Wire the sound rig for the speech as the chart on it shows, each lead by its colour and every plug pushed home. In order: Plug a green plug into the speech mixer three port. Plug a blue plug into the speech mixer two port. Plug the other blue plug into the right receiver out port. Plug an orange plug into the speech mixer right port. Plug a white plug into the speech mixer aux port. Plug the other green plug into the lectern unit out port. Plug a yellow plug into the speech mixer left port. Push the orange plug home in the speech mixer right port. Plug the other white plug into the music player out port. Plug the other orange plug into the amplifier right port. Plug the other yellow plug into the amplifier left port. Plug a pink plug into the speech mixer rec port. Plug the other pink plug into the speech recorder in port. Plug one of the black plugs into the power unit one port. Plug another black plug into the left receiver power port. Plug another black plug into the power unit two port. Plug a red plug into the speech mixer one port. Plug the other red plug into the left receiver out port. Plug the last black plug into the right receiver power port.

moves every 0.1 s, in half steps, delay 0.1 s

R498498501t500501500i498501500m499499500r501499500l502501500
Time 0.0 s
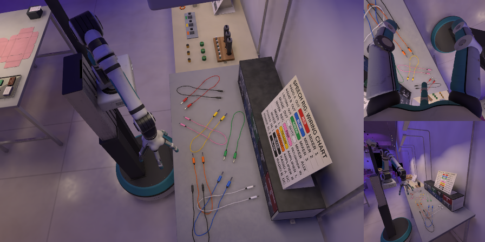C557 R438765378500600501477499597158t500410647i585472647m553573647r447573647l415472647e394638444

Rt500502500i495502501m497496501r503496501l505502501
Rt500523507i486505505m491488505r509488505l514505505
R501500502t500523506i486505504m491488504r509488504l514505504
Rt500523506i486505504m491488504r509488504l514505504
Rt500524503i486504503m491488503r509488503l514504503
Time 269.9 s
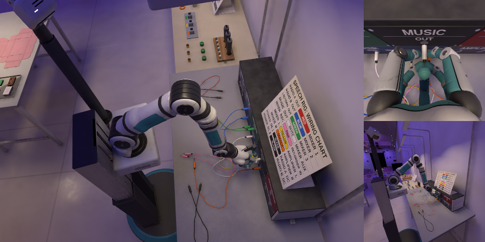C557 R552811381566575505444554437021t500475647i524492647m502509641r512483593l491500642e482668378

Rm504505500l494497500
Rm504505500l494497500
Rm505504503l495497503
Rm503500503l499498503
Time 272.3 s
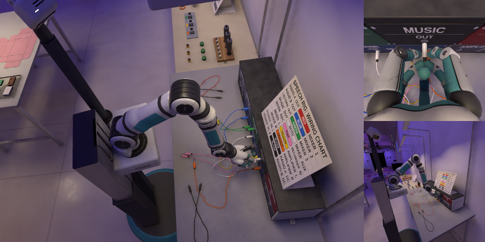C557 R551811381567574505444554437019t500475647i524492647m504505642r512483593l495498642e481667378

Rm494492494l509504494
Rm493493494l509504494
Rm493493494
Rl509505494
hold
Rm493493494
Rl509505493
Rm504508504l491499504
Rm504509504
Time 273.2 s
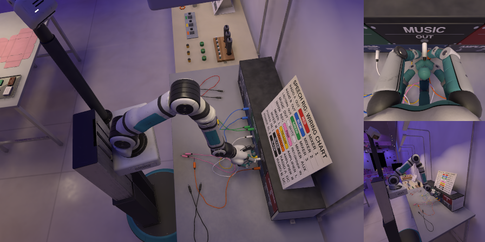C557 R551811381567574505444554437019t500475647i524492647m505504642r512483593l495497642e481667378

Rm504509504l491499504
Rm504507503l491498503
hold
hold
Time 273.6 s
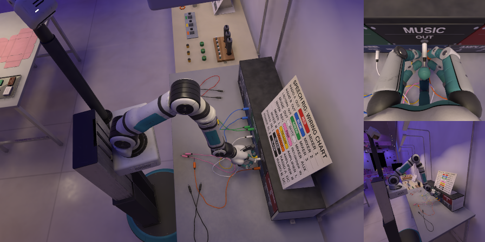C557 R551811381567574505444554437026t500475647i524492647m510514647r512483593l484495646e481667378

Rm501501500
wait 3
R497504499
R497506497
R497504497
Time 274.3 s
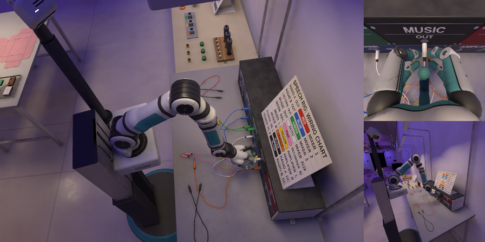C557 R551812381567575505444554437027t500475647i524492647m511515647r512483593l483495647e482667378

hold
hold
hold
Rm494492496l509503497
Rm493491495l511503495
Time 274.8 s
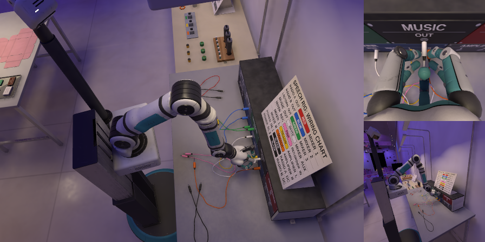C557 R550812381567574505444554437026t500475647i524492647m510514646r512483593l484495646e482668378

Rm494491495l511503494
Rm494491495l511503494
Rm494492495l510503494
Rm494492495
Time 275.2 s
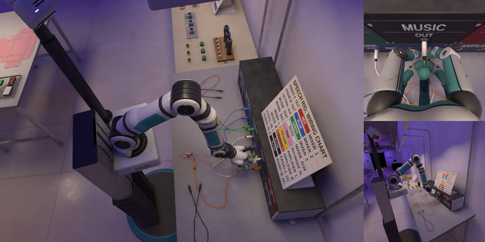C557 R550812381567574505444554437020t500475647i524492647m505506642r512483593l492497643e482668378

R500498500m493492494l510504494
Rm493492494
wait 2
R506496500m493492493
R513494499
R520494500m492491492
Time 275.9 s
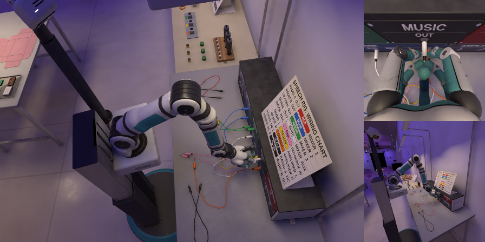C557 R551812381566575505444554437019t500475647i524492647m504505642r512483593l492497643e482668378

R522494502
R525496503l512503492
R527498502
R526496500
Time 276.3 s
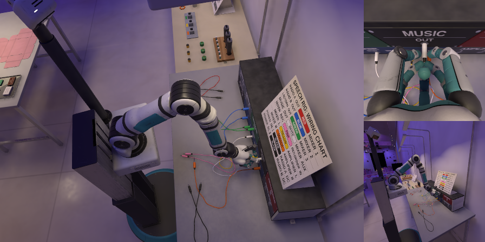C557 R553812381566575505443553437020t500475647i524492647m502507642r512483593l491499643e482668378

R529496501
hold
R522498502
R509498501
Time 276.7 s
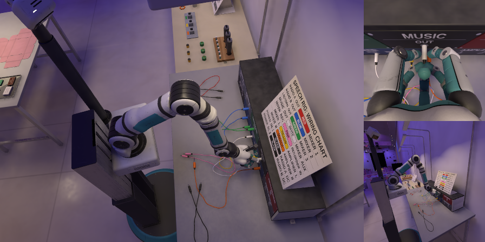C557 R554812381566575504443553437021t500475647i524492647m501509642r512483593l490501643e482668378

R497498499
R497498499
hold
hold
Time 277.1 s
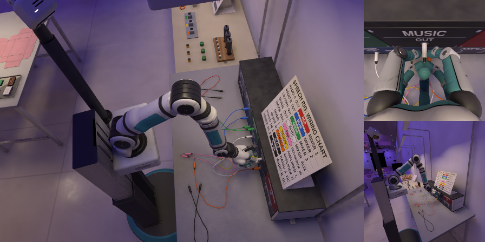C557 R553812381566575505444554437019t500475647i524492647m503506642r512483593l492498642e482668378

R504496498m503505500l491496504
hold
hold
Rm505505501
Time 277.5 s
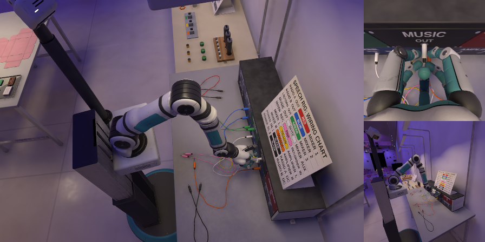C557 R553811381567574505444554437022t500475647i524492647m505510642r512483593l486496645e482668378

Rm506505504
Rm505504504
Rm503501503
Rm501500501
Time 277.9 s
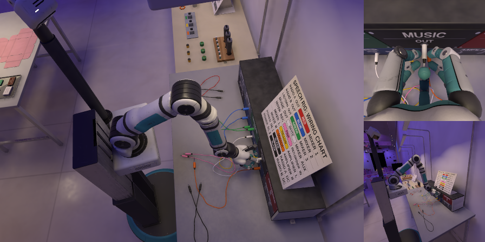C557 R553811381567574505444554437027t500475647i524492647m511515646r512483593l483495646e482668378

Rm500500501
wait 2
R491488499
R480476498
R455462495500498500500
R430456494500494500500
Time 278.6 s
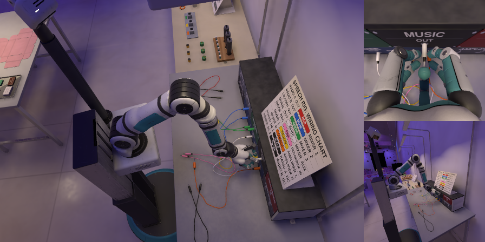C557 R551809381567574505444554437027t500475647i524492647m511515647r512483593l483495646e480665378

R410470488500482500500
R401494481500466500500
R411508479500454500500
R425512481501448502500
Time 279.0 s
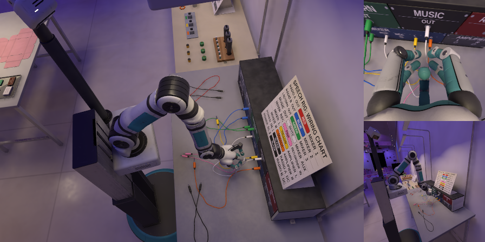C557 R530804379565574517457554427027t500475647i524492647m511515647r512483593l483495646e472657368

R430516482501444502500
R427518481501442502500
R428518478503442501500
R430516477502442499500
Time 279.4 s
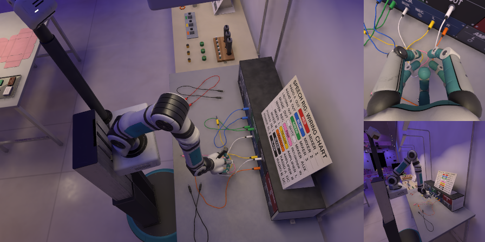C557 R514807375552575541490553416027t500475647i524492647m511515647r512483593l483494646e470660352

R430518477500442500500
R429518480501438502500
R427520481501434502500
R422524480498432501500
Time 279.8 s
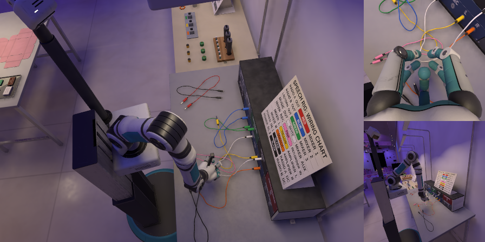C557 R498811372529574561528554421027t500475647i524492647m511515647r512483593l483494646e468665340

R421530481498432501500
R427542487499442503500
R436556497499456503500
R457556505500472500500
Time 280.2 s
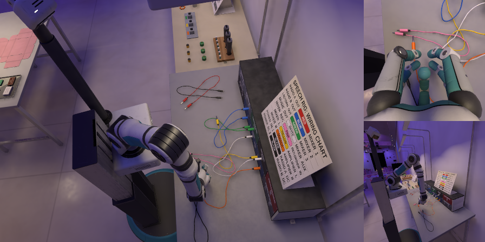C557 R481818369499574567560554441027t500475647i524492647m511515647r512483593l483494646e471673334

R482548510
R494530511
hold
R498500501498500501500
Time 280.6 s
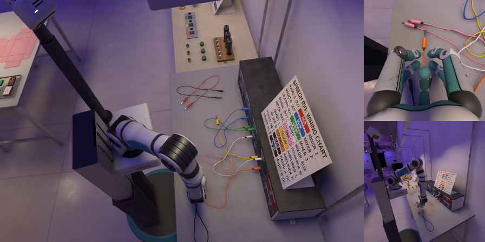C557 R477827370493574567565554446027t500475647i524492647m511515647r512483593l483494646e475680333

hold
hold
R496502510
R494508526500504500500
